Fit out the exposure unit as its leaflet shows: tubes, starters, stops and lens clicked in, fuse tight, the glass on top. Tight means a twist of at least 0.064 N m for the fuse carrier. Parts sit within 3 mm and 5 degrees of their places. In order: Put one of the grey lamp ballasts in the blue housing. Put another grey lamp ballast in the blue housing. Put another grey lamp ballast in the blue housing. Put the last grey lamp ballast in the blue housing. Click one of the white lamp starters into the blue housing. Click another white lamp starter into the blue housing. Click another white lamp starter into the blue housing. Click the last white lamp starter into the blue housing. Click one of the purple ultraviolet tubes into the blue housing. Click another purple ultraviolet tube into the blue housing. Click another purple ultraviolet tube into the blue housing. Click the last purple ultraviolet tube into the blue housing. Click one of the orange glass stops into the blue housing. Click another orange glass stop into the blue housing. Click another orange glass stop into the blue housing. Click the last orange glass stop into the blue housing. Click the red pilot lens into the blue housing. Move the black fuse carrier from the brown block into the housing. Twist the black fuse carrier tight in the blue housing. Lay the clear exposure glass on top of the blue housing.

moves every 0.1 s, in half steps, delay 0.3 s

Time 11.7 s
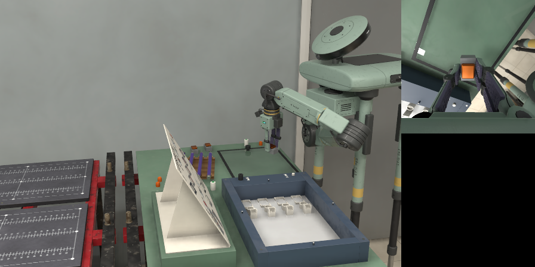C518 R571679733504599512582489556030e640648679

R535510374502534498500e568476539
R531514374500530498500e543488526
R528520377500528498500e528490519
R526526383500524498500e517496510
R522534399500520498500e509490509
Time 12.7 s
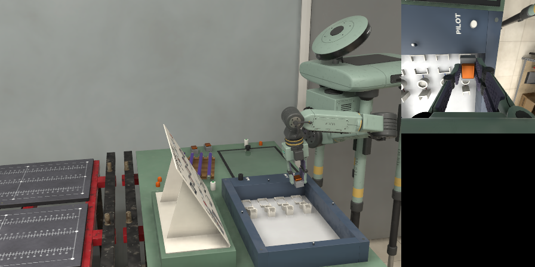C518 R585690679514598512598485513030e664643690

R500516500
R500508500
hold
hold
hold
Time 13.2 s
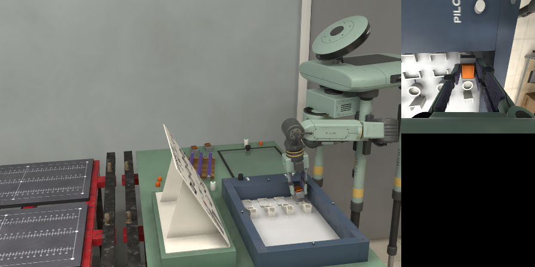C518 R585699678514598511598485512030e665647689

hold
R500506502
R502512504500500498500
R502512502
R500508500
R495504494
R493500491498500502500
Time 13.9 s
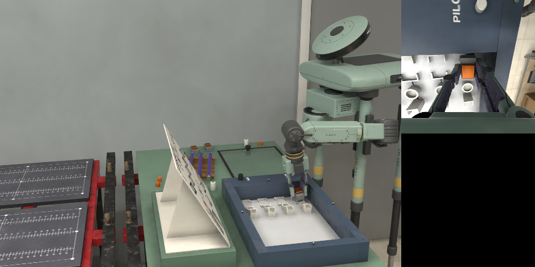C518 R585701678514598511598484513030e665648689

R495500492495500507500
R500502498487500513500
R502506500482500520500
R502506502482500522500
R502508500489500513500
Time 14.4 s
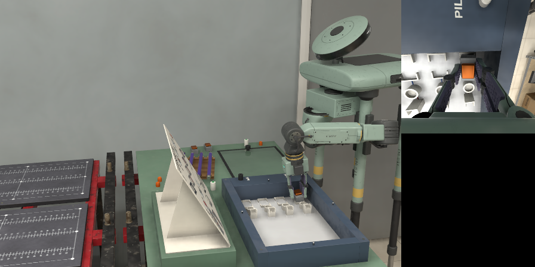C518 R585703677510599508598489513030e667650689

R502510500
R500508500
R500504500500498500500
R500500500
hold
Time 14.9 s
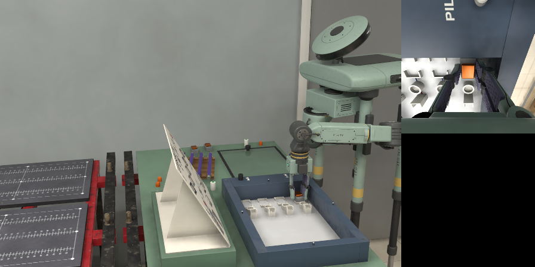C518 R585705678501600500599499514030e674653693

hold
R500500500500500500515
R500500500500500500506
hold
hold
R500486500
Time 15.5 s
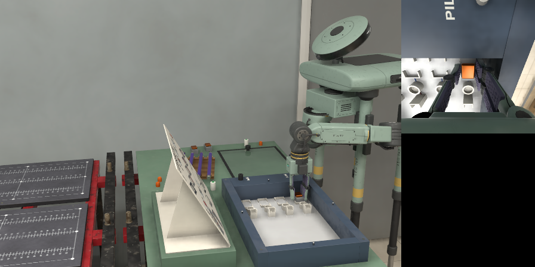C518 R585705678501600500599499515031e674653693

R500460500
R500436502
R498426504
R490432519
R476450545
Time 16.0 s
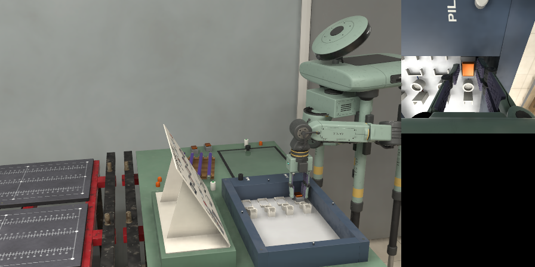C518 R585701678501600500599499515036e674651693

R459466573e470458497
R443476594500498500500e455456491
R438482605e437480470
R437488611500498500500e424488464
R435492615502498500500e407494459
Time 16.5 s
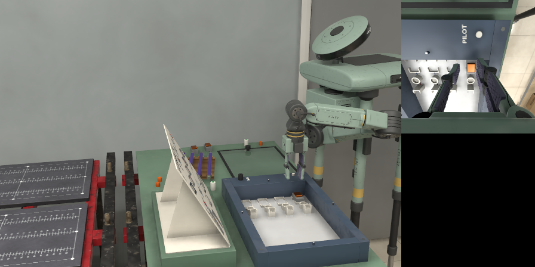C518 R579685690501600499599499515036e666639693

R435494613502496502500e395500460
R433496613502496502509e382496466
R437498611e377486480
R435498615502498500500e362492486
R435500613e355502495
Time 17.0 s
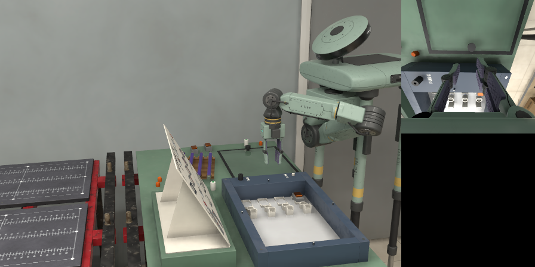C518 R564682716501600499598500517036e647637685

R433500615502496502500e346508506
R435500613e345514520
R435500615502496502500e349510536
R435502615e358506551
R435502615502496502500e368506564
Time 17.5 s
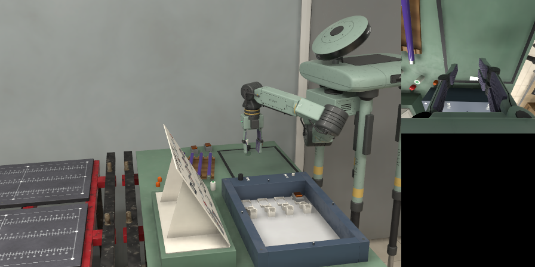C518 R547682746501600499598499520045e610635684

R435502615e379500577
R435504613500498502500e382514583
R435508613500498502500e393514591
R435512613502496502500e411506596
R435512613
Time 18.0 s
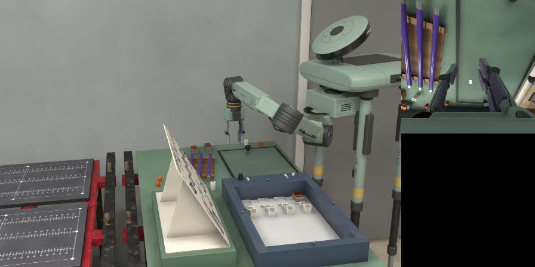C518 R529682779501600500597499523045e567636703

R435516611
R433522607500498502500
R440528597
R448536586
R464542556502498504500
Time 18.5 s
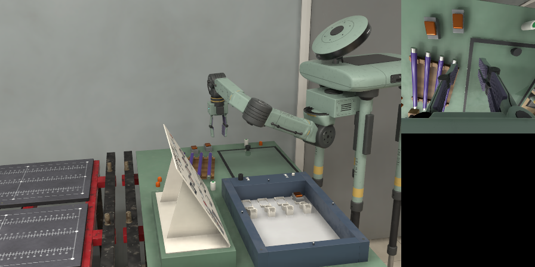C518 R514685807501600500597499525045e549637725

R479542528
R491538507
R496526498
R498516496
hold
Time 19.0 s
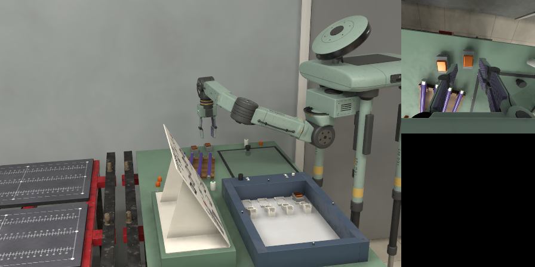C518 R504694825501600500596499526045e540642744

hold
hold
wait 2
R500512502500504500500
R502526502500508500500
R502534502500508500500
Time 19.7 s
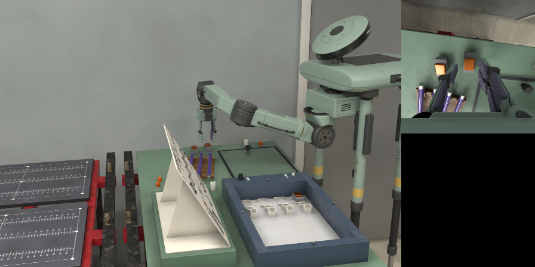C518 R503697825500600500596500526045e540643743

R502532500500506500500
R502524500
R502516500500500500460
R500508500500500500460
R500504500500500500460
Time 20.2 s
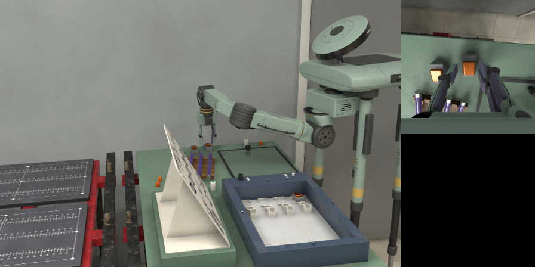C518 R503703826500600500598500521045e539646742

R500502500500500500462
R500500498
R500492500
R500480500
R500460500
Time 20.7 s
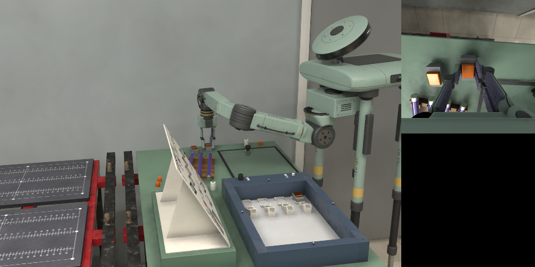C518 R504706826500600500598500521030e539647742

R500446500
R500446500
R500460500
R500478500
R502492500
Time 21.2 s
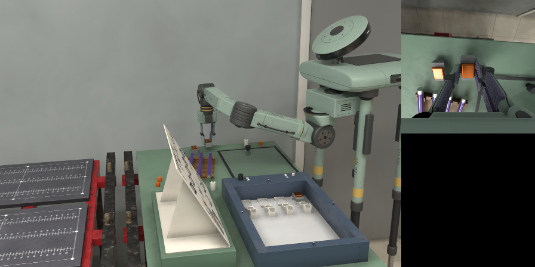C518 R504697825500600500598500521030e540643743

hold
hold
hold
R507478489
R519456474
R539446448500500498500
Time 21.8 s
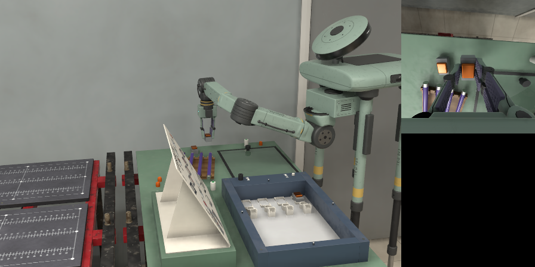C518 R504693825500600500598500521030e540642743

R556454422502502496500
R565464405
R570472394
R569480392502500496500
R567484391501502494500
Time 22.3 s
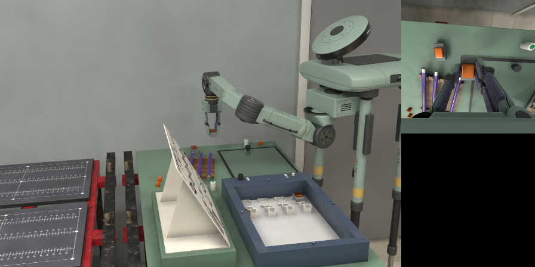C518 R511684815501600501598499520030e546637732

R565488387501502494500
R563492387501502494500
R563496385503502494500
R559498385
R558498383501502494500e615518428
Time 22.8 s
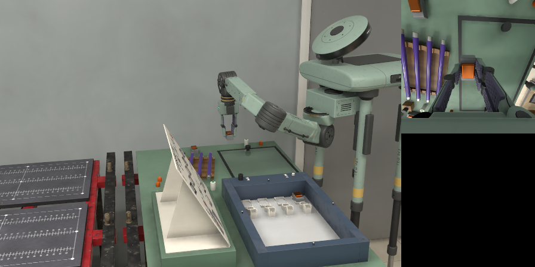C518 R529679787502600503598497519030e564638704

R556496382501502494500e633498442
R552498382503502494500e636500454
R550500382e637500466
R550504376502502496500e643490481
R548502376502502496500e630494493
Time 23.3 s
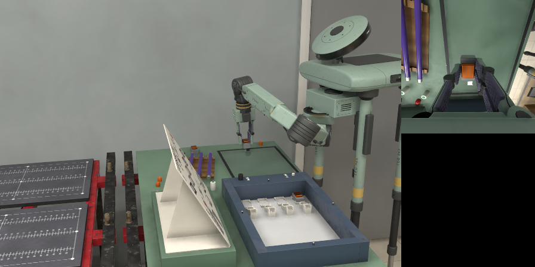C518 R545678756506600506598493517030e593644684

R544502377501502494500e615496502
R537504376502502496500e602490512
R535506372502502496500e588490515
R533508376502502496500e572484521
R531514374e556498514
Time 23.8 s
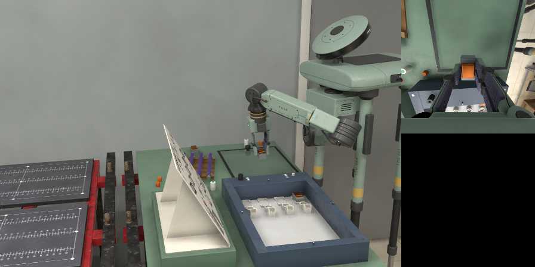C518 R557679724510599509598489516030e628644679

R528518377500502498500e541498512
R525526387502502498500e527494509
R520534401e516506502
R511546433e510522495
R506554463
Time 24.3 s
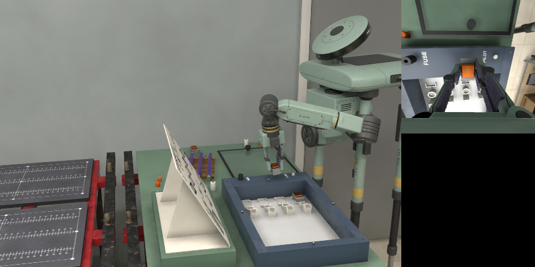C518 R566682691513599511598486514030e646643683

R502554484
R499542494
R500530500
R500518500
hold
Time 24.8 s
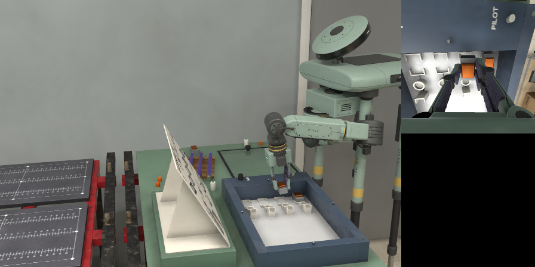C518 R569694676514598511598485513030e649647682

R500502500
hold
hold
hold
R498506502500500498500e498492502
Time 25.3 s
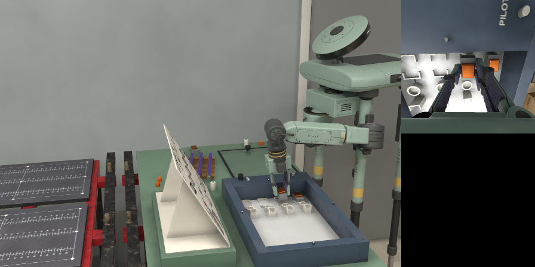C518 R569699676513598511598485513030e650650681

R498514502e498486504
R498514500e500486504
R500510498e500486504
R495504494e496488502
R493500491498500502500
R495500492495500507500
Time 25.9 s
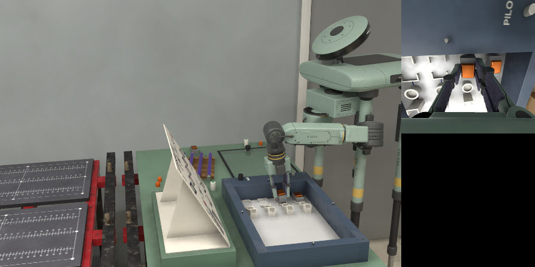C518 R569701676515598511598484513030e649648682

R500502498488500515500
R502504500482502520500
R502506502482502520500
R500508500489500513500
R500510500
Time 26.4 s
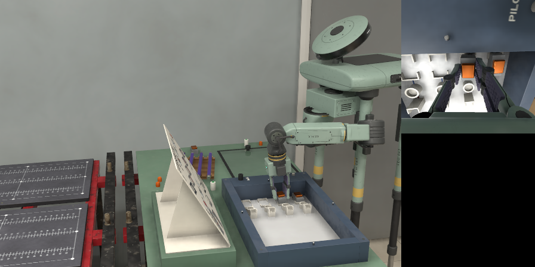C518 R568702675510599508598489514030e652647683

R500508500498500502500
hold
hold
hold
hold
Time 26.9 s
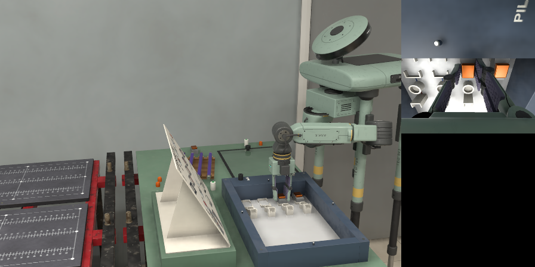C518 R569704676501600500599499515030e658648685

R500502500500500500514
R500502500500500500506
hold
hold
R500484500
R500456500
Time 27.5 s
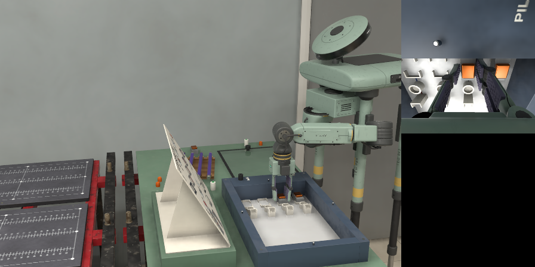C518 R569705676500600500599500515036e659649685

R495434507
R486426518
R464432538
R440442562500498500500e439468490
R422454582e415482479
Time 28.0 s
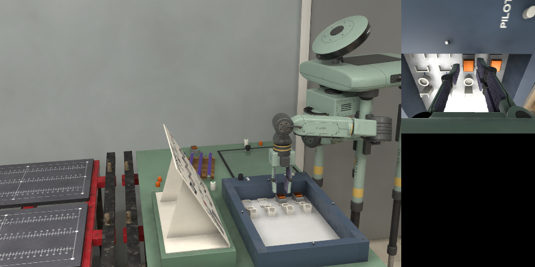C518 R568694677500600499599500515036e658645686

R417470593
R412478602502498500500
R414482605e392488489
R420486603500498500500e391496493
R422490606500498502500e387500500
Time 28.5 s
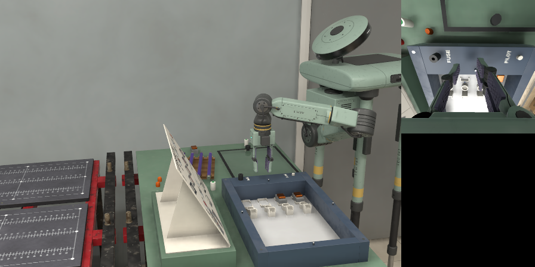C518 R551682696501600499599500516036e641637683

R427492608500498502509e386504506
R427494608502498502500e385498518
R429498608502496500500e380508524
R429500614e379504537
R431502616500498502500e390494547
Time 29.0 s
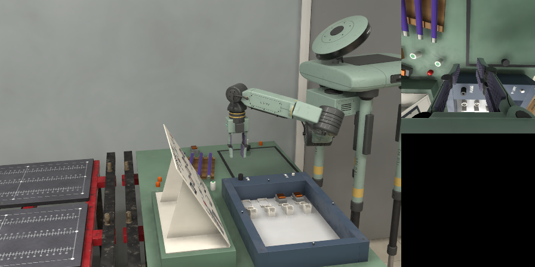C518 R530678725501600499598500518038e611635683

R433500615e389506554
R438502617500498502500e392514559
R440506621502498502500
R442506621502498502500
R444506618500498502500
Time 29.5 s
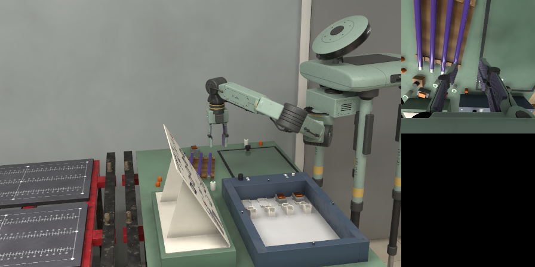C518 R512678755501600499598499520045e580635694

R444510618500498502500
R448514622
R452522620500498502500
R454530619
R459540607502498504500
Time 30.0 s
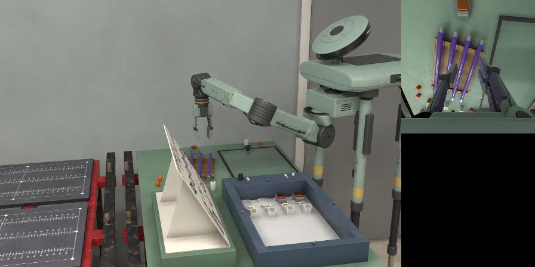C518 R497680787502600499598499522045e555635717

R468548584
R480550556
R491548527500500502500
R495540507
R498526498
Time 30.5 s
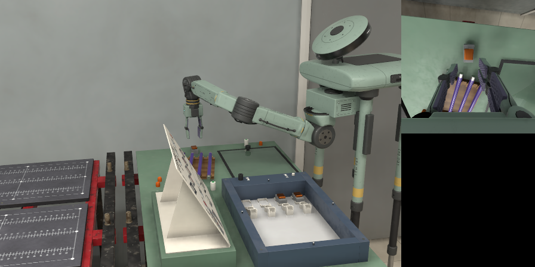C518 R487690815501600500597499523045e541640742

R500514498
hold
hold
hold
hold
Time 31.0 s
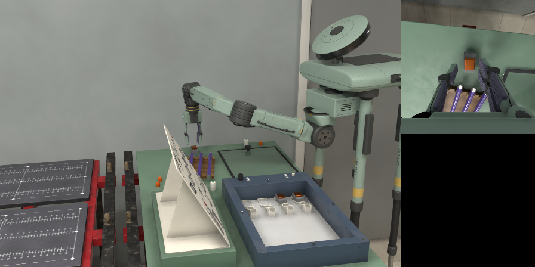C518 R486697817500600500597500524045e539644744

hold
R502512500500502500500
R504526502500504500500
R504534500
R502532500500502500500
R500524500500502500500
R500516500500502500460
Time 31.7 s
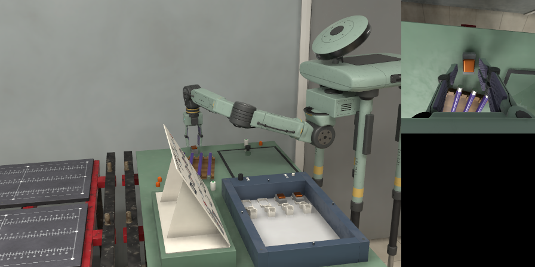C518 R487702817500600500598500522045e539646743

R500508500500500500460
R500504500500500500460
R500500500500500500460
R500498500500500500465
R500490500
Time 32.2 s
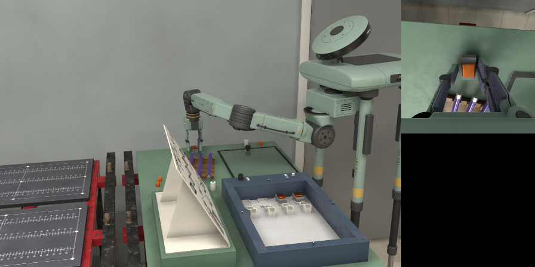C518 R487706817500600500598500521038e538648743

R500480500
R500460500
R498444500
R500444500
R502462500
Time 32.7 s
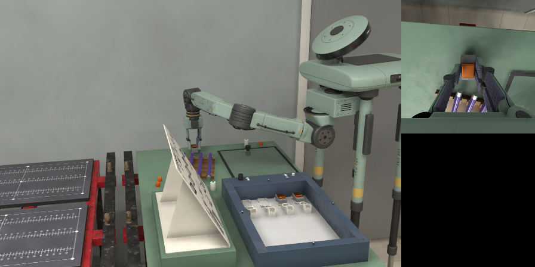C518 R487703817500600500598500521030e539647743

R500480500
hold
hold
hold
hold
